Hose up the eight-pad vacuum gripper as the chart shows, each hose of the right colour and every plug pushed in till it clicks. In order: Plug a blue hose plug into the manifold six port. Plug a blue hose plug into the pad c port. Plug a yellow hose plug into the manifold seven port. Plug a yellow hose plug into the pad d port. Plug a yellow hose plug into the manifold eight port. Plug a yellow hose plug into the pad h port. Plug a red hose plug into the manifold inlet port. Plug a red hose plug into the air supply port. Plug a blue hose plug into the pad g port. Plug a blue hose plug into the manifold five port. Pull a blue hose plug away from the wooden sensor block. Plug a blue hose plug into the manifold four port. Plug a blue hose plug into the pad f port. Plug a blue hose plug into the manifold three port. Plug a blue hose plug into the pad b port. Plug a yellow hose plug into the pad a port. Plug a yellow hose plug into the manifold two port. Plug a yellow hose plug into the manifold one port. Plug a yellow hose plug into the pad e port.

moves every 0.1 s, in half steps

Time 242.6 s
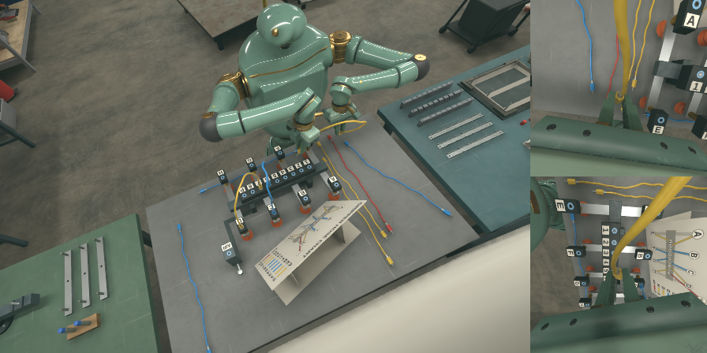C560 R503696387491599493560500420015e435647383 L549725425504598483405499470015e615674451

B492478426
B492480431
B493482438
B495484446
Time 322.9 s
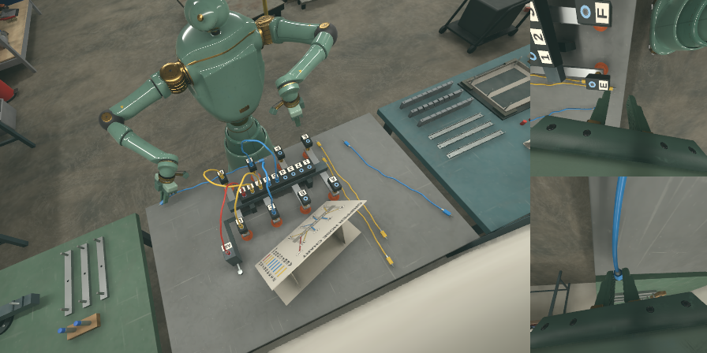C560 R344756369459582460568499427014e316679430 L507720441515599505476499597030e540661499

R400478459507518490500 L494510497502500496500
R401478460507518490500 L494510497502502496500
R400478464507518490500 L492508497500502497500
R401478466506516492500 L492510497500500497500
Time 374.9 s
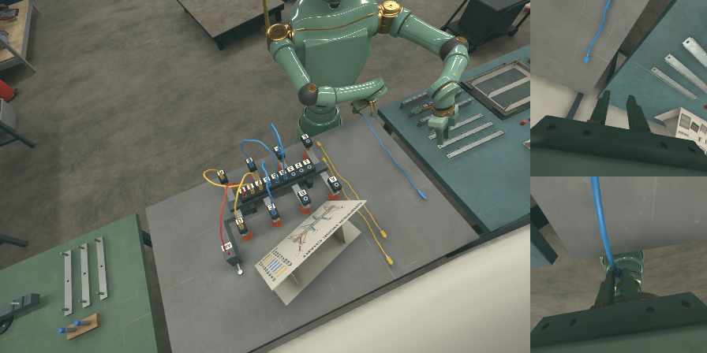C560 R582758481484593532411499455015e520693453 L643719401531590469573498568030e663681482

R504500504500496500500 B499503487
R504500504499494499500 B499503488
R505498506 B500502489
R506498503500496500500 B500502490
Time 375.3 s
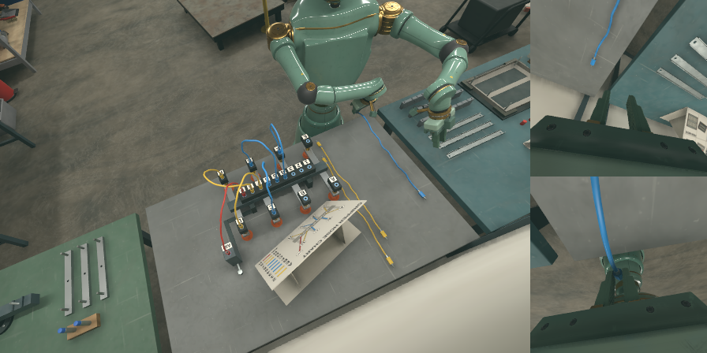C560 R582758481484594531410500456015e519693456 L639718398530590468576498565030e661681478

R504500502 B499502491
R503500503500496500500 B499502491
R503498506 B500502492
R503498503500498500500 B500502493
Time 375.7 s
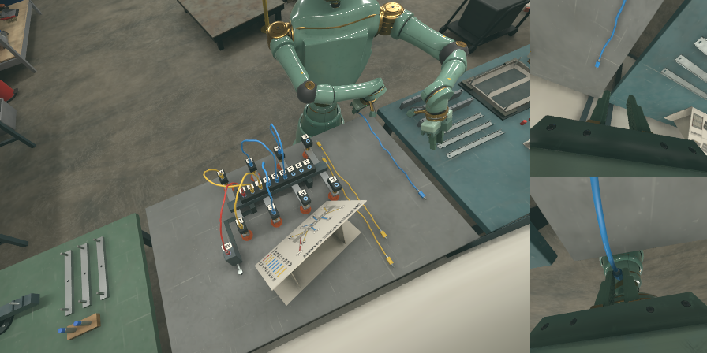C560 R582758481484594532410500456015e519693457 L636718396529590467577498564030e660681476

R504500502500498500500 B500501494
B500501495
R500498503500498500500 B500501496
hold
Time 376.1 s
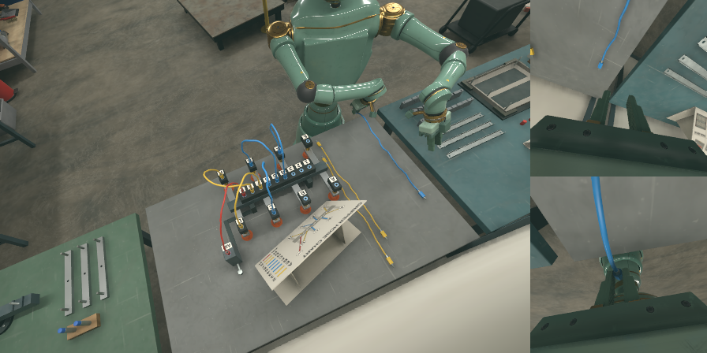C560 R582758481484593532410500456015e519693458 L634719395529590467578498562030e659681474

R501500501 B500501498
hold
hold
hold
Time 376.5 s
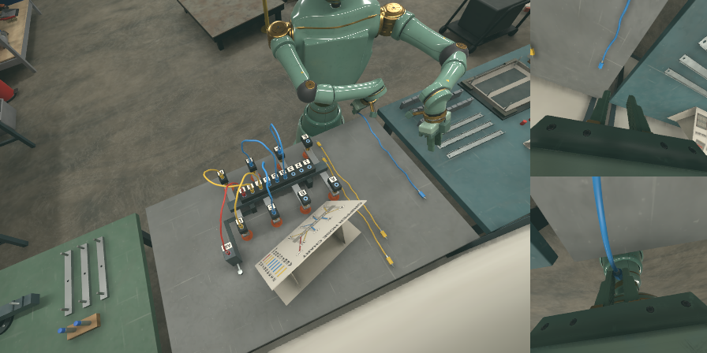C560 R582758481484593532410500456015e519693458 L634719394529590467578498562030e659681474

L492530485490508493500
L487562471479514486500
L485576465475518485500
L482578465474520483500
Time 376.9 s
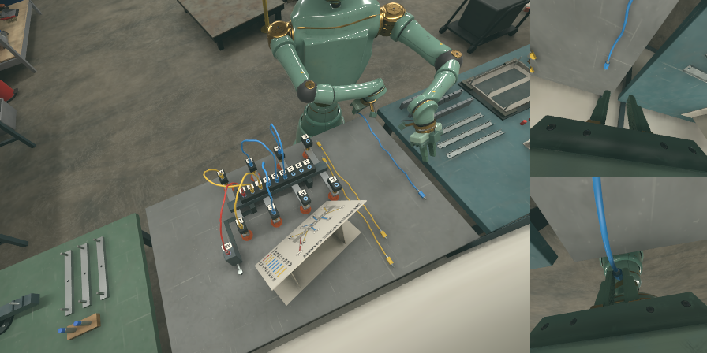C560 R582758481484593532410500456015e519693458 L632731388533581452584498554030e659688474

L482580465475518485500
L483580467475516488500
L493570474482512492500
L502556482
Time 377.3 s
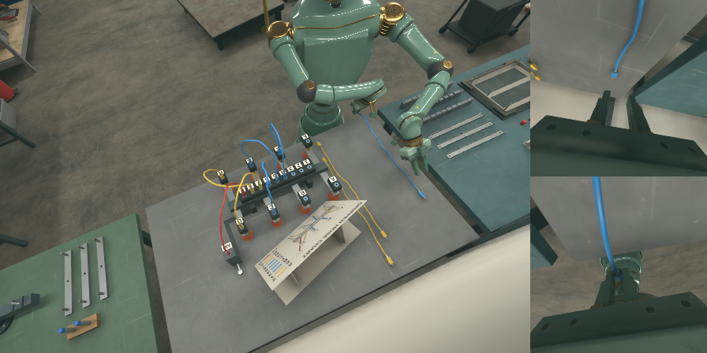C560 R582758481484593532410500456015e519693458 L629746383534572439588498547030e656698475

L506540486496502498500
L505526490
L500514494
hold
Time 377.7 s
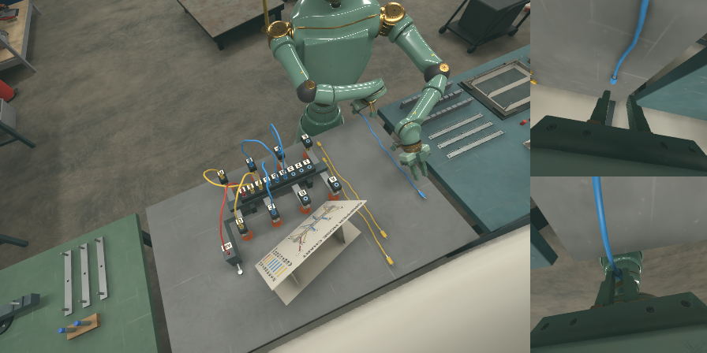C560 R582758481484593532410500456015e519693458 L631753380534570437589498546030e653701474

hold
hold
L501518480500506500500
L502540458500510500500
L506550451500508500500
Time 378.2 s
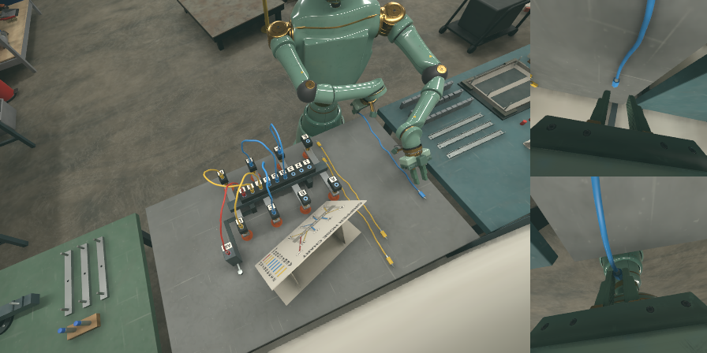C560 R582758481484593532410500456015e519693458 L631757376531571436590498543030e650702473

L510548455
L508536468499502501500
L505522482
L505514490
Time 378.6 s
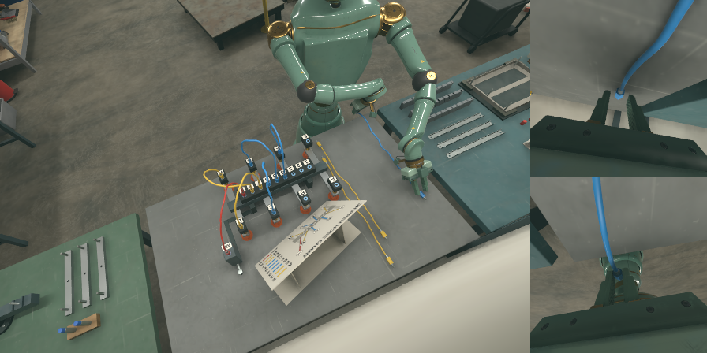C560 R582758481484593532410500456015e519693458 L633765368530571436591499541030e641705469

L502508496
hold
L500500500
L500500500500500500470
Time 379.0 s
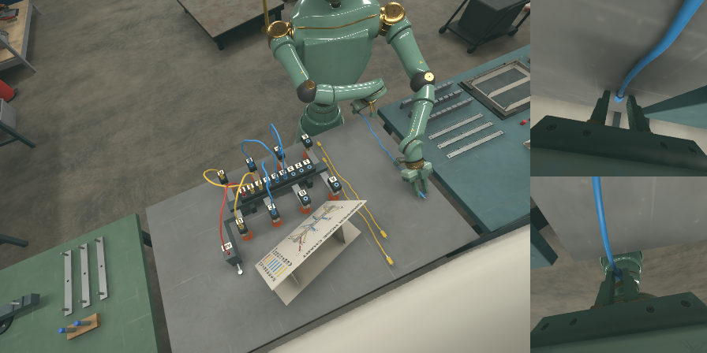C560 R582758481484593532410500456015e519693458 L633767367530571436591499541030e639705469

hold
L499498501
hold
hold
hold
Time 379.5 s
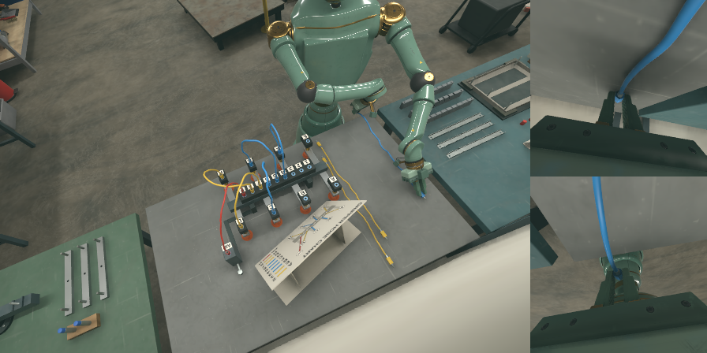C560 R582758481484593532410500456015e519693458 L633767367529571436591499541015e639705469

R490480480492504497500 L501460507506492500500
R479464459486506494500 L502424511511484503500
R472462452485506492500 L499426517515478508500
R471468451482508492500 L498450521521474511500
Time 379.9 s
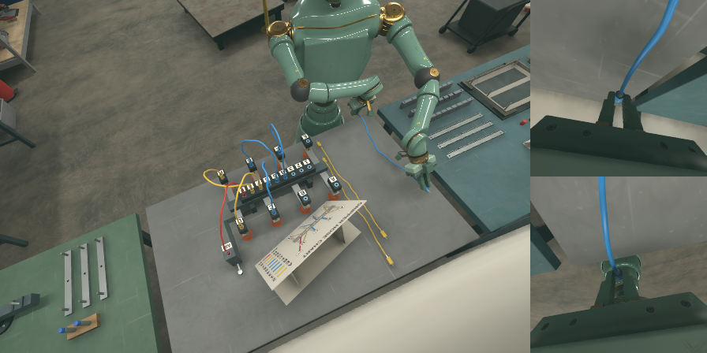C560 R579752474489596524409500459015e512688455 L633755370533576444587499550015e641700468

R473466449482508492500 L496462522522470512500
R475464449483508494500 L493462522521468514500
R481464452480508493500 L490462525518468514500e474468483
R487464453480508493500 L487462531516468515500
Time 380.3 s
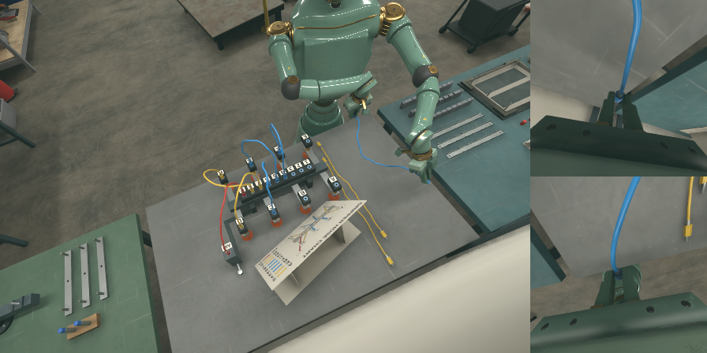C560 R573744461497599509406500466015e503681452 L632747375536587465572499570015e636694464

R494464454480508493500e478478496 L483462532516468518500
R499462455480508493500e485478498 L479460533516468518500
R503462456479508495500e493474498 L477458534516468518500
R506462456479510495500 L476456536513468518500
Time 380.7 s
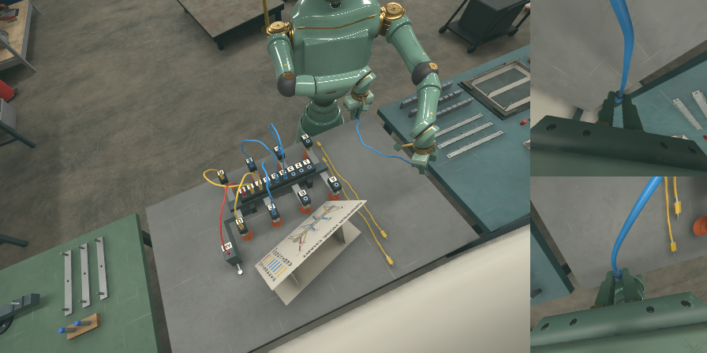C560 R573736452501600497404500471015e500676452 L628739380530593481556499583015e633689462

R509462457479508495500 L474456534512468519500
R510460458480508493500 L473458533510468520500
R512462459479508495500 L472460531510468520500
R510468464480508496500 L475462531509470519500
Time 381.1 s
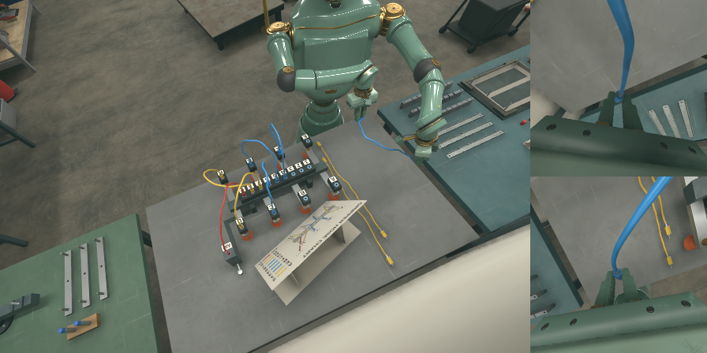C560 R576727441504598480402500478015e500670452 L622730388518598495533499595015e634685461

R507480478487506498500 L485476522505482512500
R502492493496502498500
L499498501501498501500
L497498500
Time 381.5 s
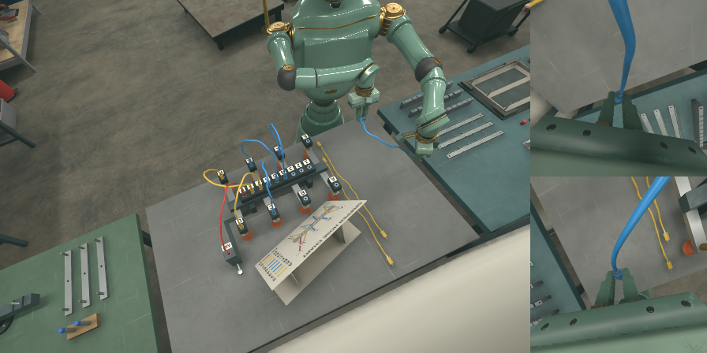C560 R576726439505597476402500480015e500668452 L621728389515599498527498596015e634684461

hold
hold
B500499499
B503495491
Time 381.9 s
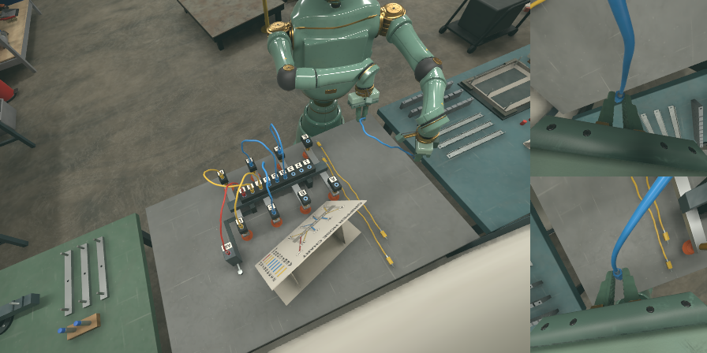C560 R576726439505597476402500480015e500668452 L621728389514599498528498596015e634684461

B507488478
B511481464
B514474452
B517469444
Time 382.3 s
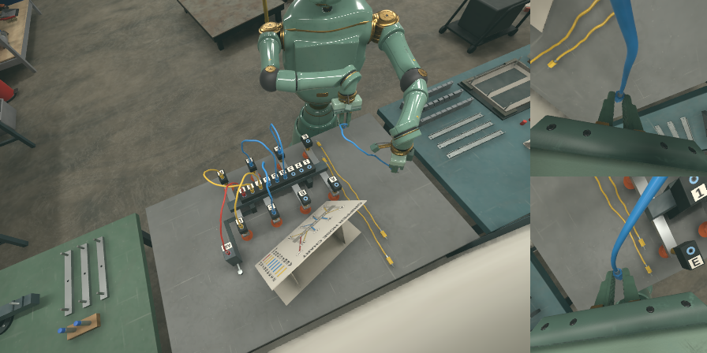C560 R553726431502597476400500492015e483668453 L592728376514599496539498592015e617684449

B518467441
B517468441
B516470445
R503498503 B514474453
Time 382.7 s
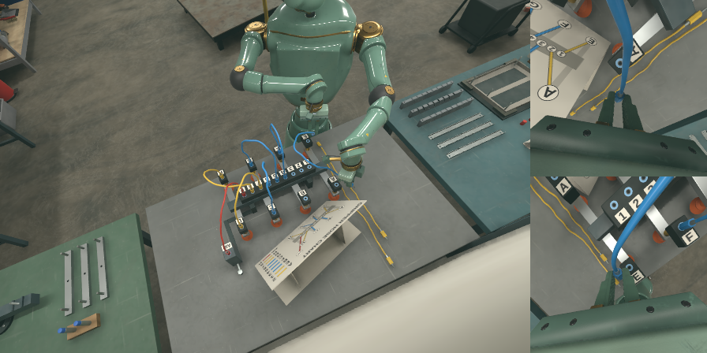C560 R523726426499597476400500507015e454668459 L553728365514599494552498585015e585684431

B511481465
B507489479
hold
hold
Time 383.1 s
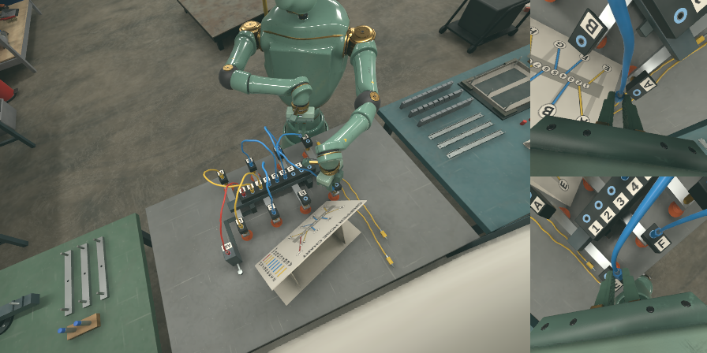C560 R509726424497597476401500514015e442668463 L535728362513599493558498581015e571684426

hold
hold
hold
hold
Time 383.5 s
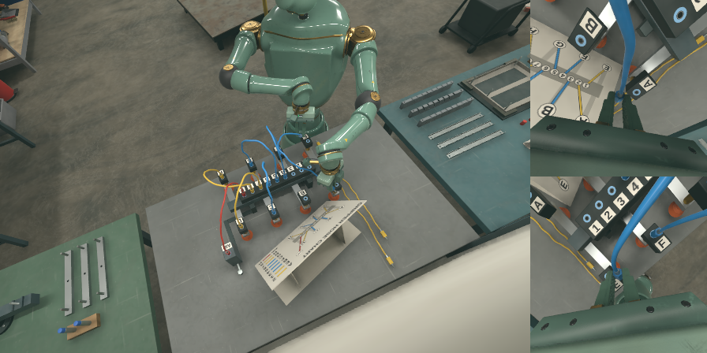C560 R509726424497597476401500514015e442668463 L535728362513599493558498581015e572684426

hold
hold
R500498497 L497498503501498501500
R497498479493504501500 L490494509507490510500
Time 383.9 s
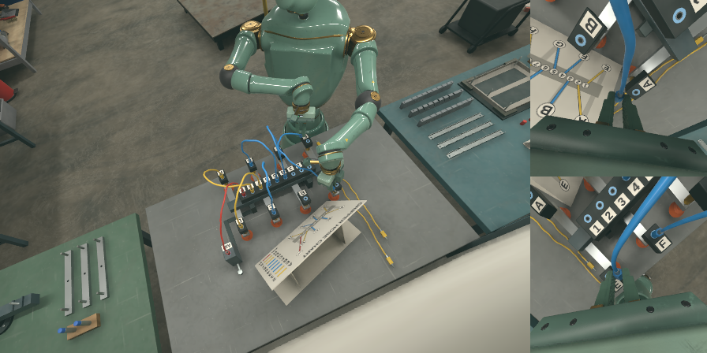C560 R509725424496597476401500515015e443668463 L534728363512599494557498582015e572684426

R496496460484508504500 L479490516513484520500
R496494452481508503500 L475490517516480526500
R497492449479508503500 L472490517516478529500
R495492450479508503500 L472488514514478530500
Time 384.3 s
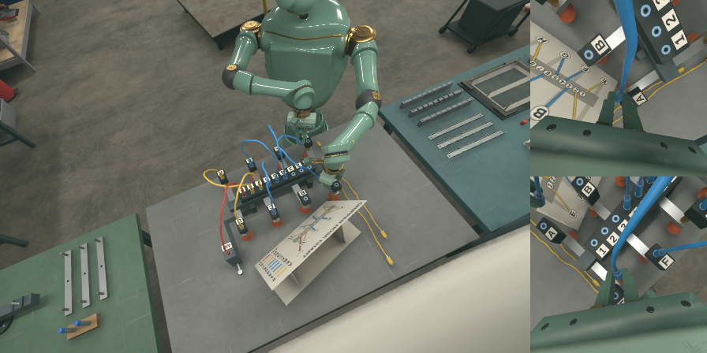C560 R508724413492593463402500521015e445668462 L529726366492600505544499590015e572683426

R494492452481508503500 L473486512513478529500
R494490452481510503500 L473486509513476529500
R492490453480510505500 L471486504510476529500
R488488454480508505500 L472486496509476530500
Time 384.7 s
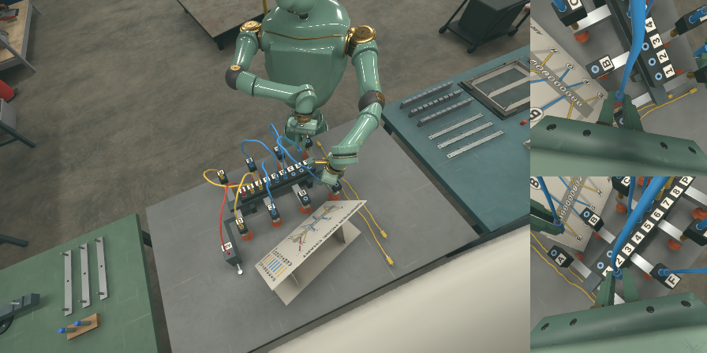C560 R507723403487587453404500527015e449668461 L524723367472596510530499595015e575684426

R485486457481506506500 L472488490507476529500
R482488457481508506500 L471488486504476529500
R481488458481508506500 L471488480503476530500
R481492458481508506500 L473490476503476530500
